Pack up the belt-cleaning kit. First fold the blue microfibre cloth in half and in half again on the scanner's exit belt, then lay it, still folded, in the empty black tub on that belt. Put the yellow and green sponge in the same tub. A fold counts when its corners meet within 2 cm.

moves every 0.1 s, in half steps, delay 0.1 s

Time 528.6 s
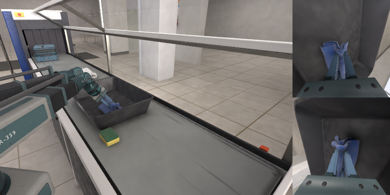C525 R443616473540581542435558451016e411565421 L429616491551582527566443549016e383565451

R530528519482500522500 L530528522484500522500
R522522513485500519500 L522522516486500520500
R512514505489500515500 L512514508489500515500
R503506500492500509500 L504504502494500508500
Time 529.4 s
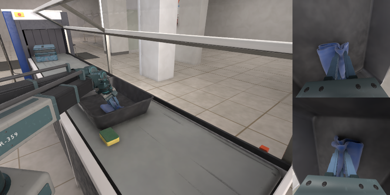C525 R448623477526592531427540444016e425565433 L435622495537591516574460555016e399565464

R495514494485500519500 L495516497484500522500
R495518494481502524500 L493518495483500526500
R491514492480502526500 L489514494483500526500
R491510492480500526500 L491510492481500524500
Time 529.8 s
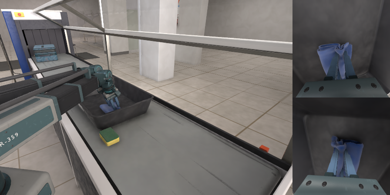C525 R447626477512597519422521442016e433565440 L434626495522597505579479558015e407565470

R492508491481500524500 L492506494481500524500
R493504493485500519500 L493506495484500522500
R495504494489500515500 L495504497489500518500
R496502496492500509500
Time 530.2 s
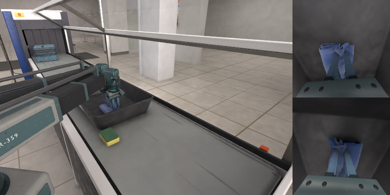C525 R446627476500599511420506440016e438565445 L434627494510599496580494559015e413565475

hold
hold
R499502499496500501529 L496502498497500503529
hold
hold
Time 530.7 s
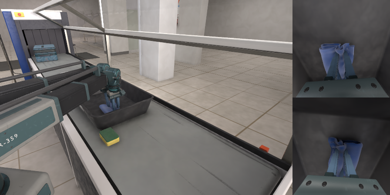C525 R446627476497600509420503440016e440565446 L433627494508600495580496559015e414565476

hold
hold
R499502499499500501500
R500500500
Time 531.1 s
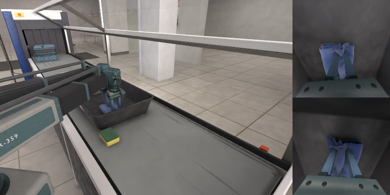C525 R446627475497600508420502440040e440565446 L433627494508600495580496559015e414565476

hold
hold
hold
hold
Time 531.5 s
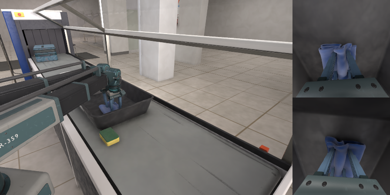C525 R446627475496600508420502440045e440565446 L433627494508600494580497559040e414565476

hold
hold
hold
R500498500 L499498499
R500500500 L499500499
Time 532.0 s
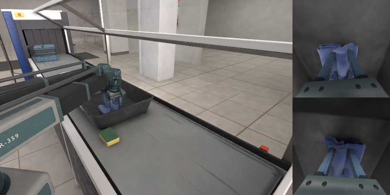C525 R446627475496600508420501440045e440565446 L433627494507600494580498559044e415565477

hold
L499500499
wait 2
R500500500501500499535 L499500499500500500536
hold
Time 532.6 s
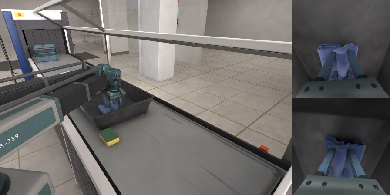C525 R446628475496600508420501440045e440565447 L433628494507600494580498559044e415565477

hold
hold
R500498500
hold
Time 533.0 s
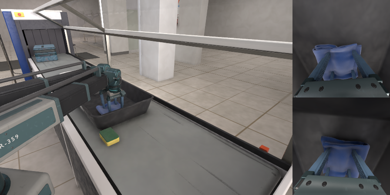C525 R446628475496600508420502440077e440565446 L433628494507600493580498559078e415565477

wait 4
R500494500 L499494499
R500482500e497482500 L499482499e499482499
R500464500e497468500 L499464499e499468499
R499450499e497456500 L499450499e499456499
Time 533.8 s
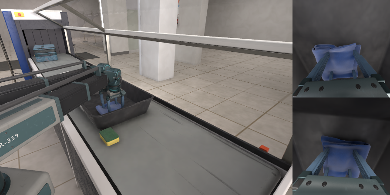C525 R446627476496600508420501440079e440564446 L433627494507600493580499559079e415564477

R497446497e499454501 L497446497e500454500
R497452500e500456503 L499452499e500456500
R497468500e498472504 L499466499e500472500
hold
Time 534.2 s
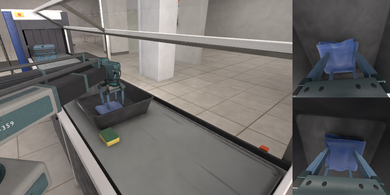C525 R446617475496600508420502440080e440554446 L433617494507600494580498559080e415554477

R499496499
hold
hold
R503496500502486496460 L497494505499496496460
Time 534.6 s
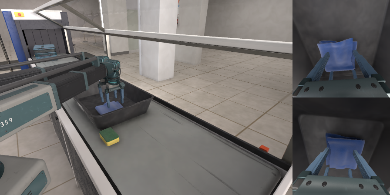C525 R446616476496600508420502440080e440553446 L433616494507600494580498559080e415553477

R507494502505472490500 L495492512498494491500
R507494502507466486500 L493492517498494489500
R507494502507466486500 L495492515497494487500
R507494502505466488500 L496492514497494487500
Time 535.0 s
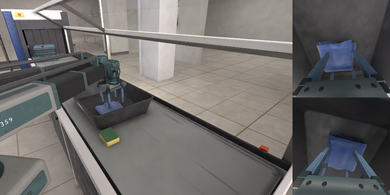C525 R447616476501599511431508428080e439553445 L432615496512599493578495562080e411553479

R507494502505466488500 L496490517497494487500
R507492502505466488500 L495488515497494487500
R507492502505466485500 L495488515497494487500
R508490501504466483500 L495488515498494489500
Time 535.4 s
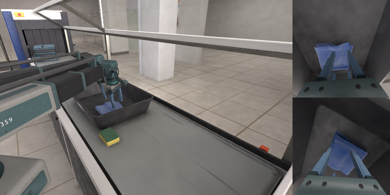C525 R449615477506599516453517413054e437553443 L432614500522597490575490566040e405553484

R507490502502468485500 L495488515498494489500
R507490502502468485500 L495486515495494488500
R508490503502466485500 L495486515495494488500
R507490502502466485500 L495486515495494488500
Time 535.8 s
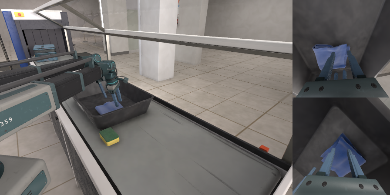C525 R451614478513597520478523405040e435553440 L431613503531595489570485569040e400553488

R507490502501468483500 L495484515497494487500
R507490502501468483500 L495484515497494487500
R507490502500468484500 L495484515495494488500
R508488501498468483500 L495484515495494488500
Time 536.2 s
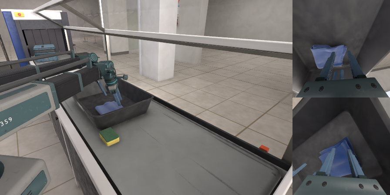C525 R453613478519595525505525403040e433553438 L430610507540591488566481573040e394553492

R507486502500470482500 L495482515495494488500
R507486502500470482500 L495482515495494488500
R507488502497468481500 L495482515495494488500
R508488503497468481500 L496480514495494488500
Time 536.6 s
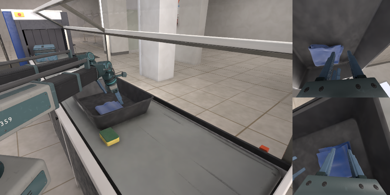C525 R455611479525592529530521407040e432553436 L429608511548587486561479577040e389553496

R508486503497470481500 L496480514495494488500
R506488500498478486500 L495484512495496491500
R504490499499484490500 L497488508496498493500
R501492499499492493500 L500490503
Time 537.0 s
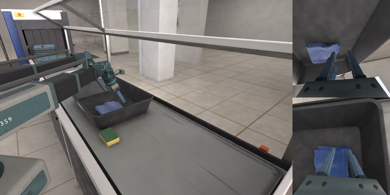C525 R457609480530589533553513416040e430553434 L428605514555582484556478580040e384553500

hold
hold
hold
hold
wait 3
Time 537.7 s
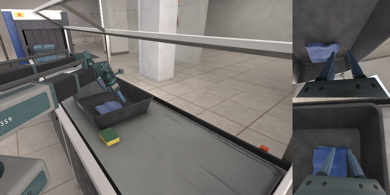C525 R457609480532589534555512417040e430553434 L429604514556581484555477580040e384553501

R499500499 L500500497
R499514499e503518500 L500514497e501518499
R499530499e503534500 L499530499e500534500
R499538499e503542500 L497538500e500542500
R499534499e501538501 L499534499e500538500
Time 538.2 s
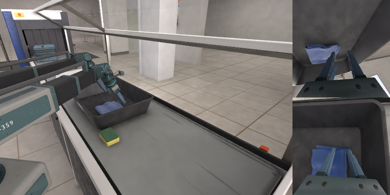C525 R457613480532589534555512417040e430557434 L429608514556581484555477580040e384557501

R499520499e501526501 L499520499e500526500
hold
R499496499 L499496499
hold
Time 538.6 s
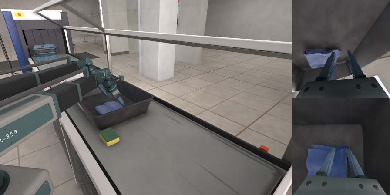C525 R457618480532589534555512417040e430562434 L429614514556581484555477580040e384562501

hold
R495506491490494504500
R492514485480490507500
R492518488475492511500
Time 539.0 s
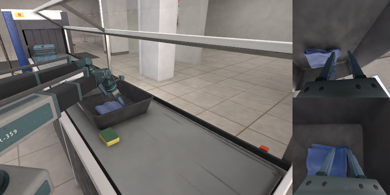C525 R456619479530590532556510418040e430562435 L429613514556581484555477580040e384562501

R492516491476494516500
R493514493478496517500
R495510494479498519500
R497506497484498515500
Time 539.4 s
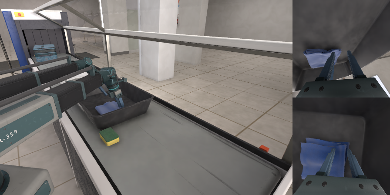C525 R455623477519597517560502420040e435562442 L429613514556581484555477580040e384562501

R499502499488498511500
hold
hold
hold
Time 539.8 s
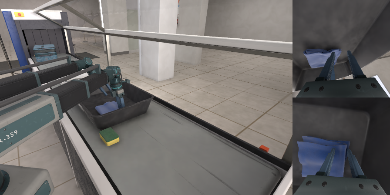C525 R455625477511599508560500420040e440562448 L429614514556581484555477580040e384562501

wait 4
R500498497 L499498499
R500504497 L499502499
R500506500 L499506499
hold
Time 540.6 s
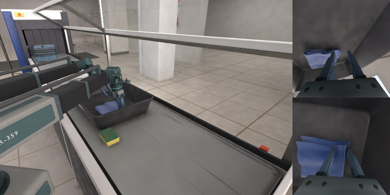C525 R455626477511599508560500420040e440563447 L429614514556581484555477580040e384563501

hold
hold
R499496499500500500496
hold
hold
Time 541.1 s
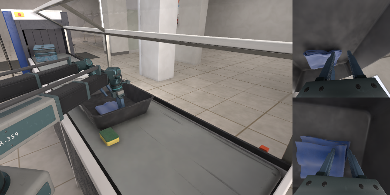C525 R455626477511599508560500420036e440564448 L429615514556581484555477580040e384564501

R499496499500502500496
hold
R499496499500500500496
hold
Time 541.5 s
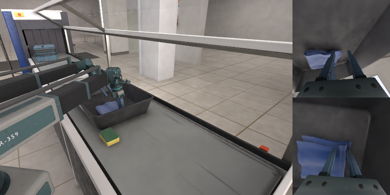C525 R455626477511599508560500420028e440564448 L429615514556581484555477580040e384564501

R500496497500500500496
hold
R499496499500500500496
hold
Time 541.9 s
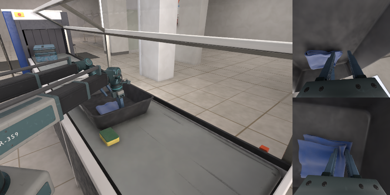C525 R455626477511599508560500420020e440564448 L429615514556581484555477580040e384564501

hold
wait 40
R499492499505500493500
R499490499508500491500
R499492499506500492500
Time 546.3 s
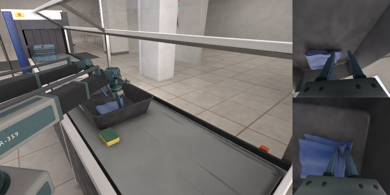C525 R455626477514598510560500420020e438564446 L429615514556581484555477580040e384564501

hold
hold
R499496499500500500496
hold
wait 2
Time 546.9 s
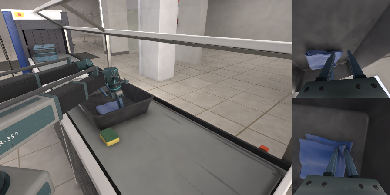C525 R455626477516598511560500420020e437564445 L429615514556581484555477580040e384564501

hold
R499496499500500500496
hold
R499496499500500500497
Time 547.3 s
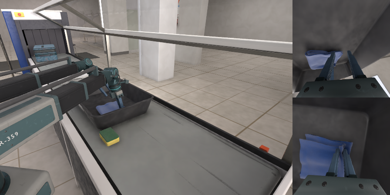C525 R455626477516598511560500420012e437564445 L429615514556581484555477580040e384564501

hold
R499496499500500500497
hold
R499496499500500500497
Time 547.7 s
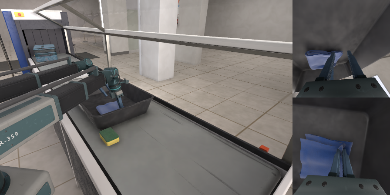C525 R455626477516598511560499420006e437564445 L429615514556581484555477580040e384564501

hold
hold
R506490492508500491500
R511484488512500484500
R506486489509500489506
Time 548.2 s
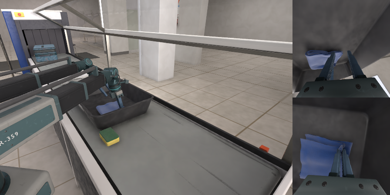C525 R456625477518598513560500420005e437564444 L429615514556581484555477580040e384564501

R502492496504500496500
hold
hold
hold
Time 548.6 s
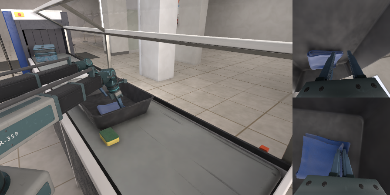C525 R457624475523596517560500420005e435564440 L429615514556581484555477580040e384564501

hold
hold
hold
hold
R503494495500500497517
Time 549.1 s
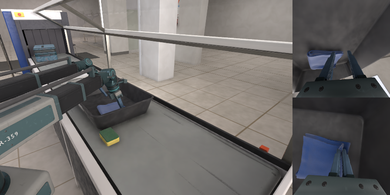C525 R456624475523596517560500420005e435564440 L429615514556581484555477580040e384564501

R506494489502500496500
R505494490
hold
hold
